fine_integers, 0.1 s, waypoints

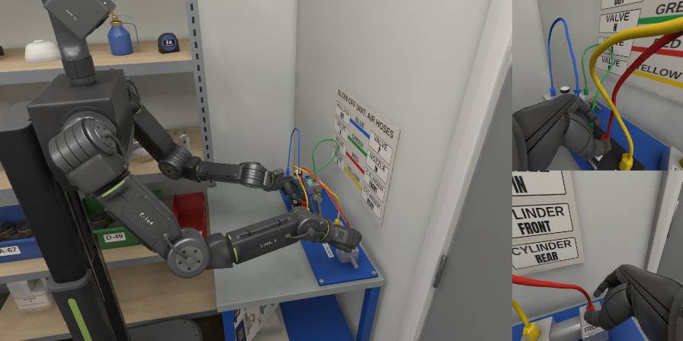R 689 -202 98, 44 55 -71, 78 -62 0, 14, tips 12 20 104, 13 57 105, 6 37 62, -8 34 56, -18 33 50. L 623 29 99, 61 -37 -70, -52 -85 0, 14, tips 12 -21 105, 13 -57 105, 5 -37 62, -8 -34 55, -18 -33 49. Base. Camera 275 -891 767, 18 85 -50, 97 -22 -3
68877,-20188,9757,-23751,-11495,-9756,1380,1216,2044,10441,1285,5708,10499,558,3660,6247,-802,3424,5551,-1820,3279,5017,62308,2871,9902,26226,-7360,10942,1371,1167,-2056,10451,1278,-5717,10531,522,-3658,6226,-840,-3444,5478,-1819,-3299,4943,0,0,0

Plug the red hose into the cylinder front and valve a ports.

66786,-22150,11858,-23742,-11598,-9688,1283,1255,2191,10449,1288,5709,10470,554,3660,6177,-802,3426,5565,-1807,3279,5023,59809,4405,11927,26203,-7438,10901,1302,1206,-2181,10459,1217,-5689,10530,518,-3654,6232,-843,-3370,5520,-1775,-3308,4890,74,45,-8
